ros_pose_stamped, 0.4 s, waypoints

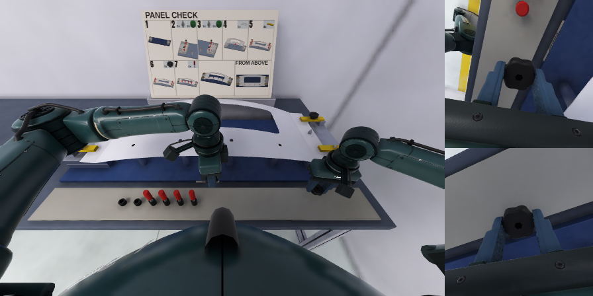R 355 -309 51, 1 0 -100, 14 99 0, 35. L 352 31 126, 0 -1 -100, 99 11 0, 35. Base. Head 0 46. Camera 110 0 494, 70 0 -72, 0 -100 0
right_pose: {position: {x: 0.3551, y: -0.3094, z: 0.0511}, orientation: {x: 0.072, y: 0.997, z: -0.001, w: 0.004}}
right_gripper: {position: 0.0353}
left_pose: {position: {x: 0.3515, y: 0.0311, z: 0.1256}, orientation: {x: 0.666, y: 0.746, z: -0.004, w: 0.001}}
left_gripper: {position: 0.0351}
base: {forward: 0.0000, left: 0.0000, turn_left: 0.000}
head: {pan: 0.000, tilt: 0.798}

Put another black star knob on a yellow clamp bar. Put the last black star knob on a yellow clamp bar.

right_pose: {position: {x: 0.3706, y: -0.3928, z: 0.0741}, orientation: {x: -0.229, y: 0.973, z: -0.006, w: 0.004}}
right_gripper: {position: 0.0000}
left_pose: {position: {x: 0.3675, y: 0.0513, z: 0.1700}, orientation: {x: 0.569, y: 0.822, z: -0.004, w: 0.003}}
left_gripper: {position: 0.0000}
base: {forward: 0.0002, left: -0.0001, turn_left: 0.000}
